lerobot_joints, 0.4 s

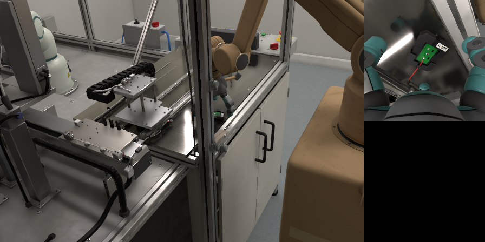R joints 23 63 158 -1 89 -136, 542 -216 43, 1 -2 -100, -40 92 -2, 117, tips 0 -69 119, 59 34 119, -59 34 119. Torso joints 263. Camera 21 736 702, 48 -69 -55, -85 -53 -8
{"j1.pos": 22.6, "j2.pos": 63.4, "j3.pos": 157.8, "j4.pos": -0.9, "j5.pos": 89.1, "j6.pos": -136.3, "grip.pos": 88, "thumb_x.pos": 0.0, "thumb_y.pos": -68.7, "thumb_z.pos": 119.4, "index_x.pos": 59.5, "index_y.pos": 34.4, "index_z.pos": 119.4, "middle_x.pos": -59.5, "middle_y.pos": 34.3, "middle_z.pos": 119.4, "t1.pos": 263.5}

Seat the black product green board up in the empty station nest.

{"j1.pos": 23.2, "j2.pos": 66.2, "j3.pos": 159.1, "j4.pos": -0.8, "j5.pos": 89.1, "j6.pos": -136.9, "grip.pos": 64, "thumb_x.pos": 0.0, "thumb_y.pos": -51.2, "thumb_z.pos": 119.5, "index_x.pos": 44.6, "index_y.pos": 25.8, "index_z.pos": 119.4, "middle_x.pos": -44.5, "middle_y.pos": 25.8, "middle_z.pos": 119.4, "t1.pos": 263.5}
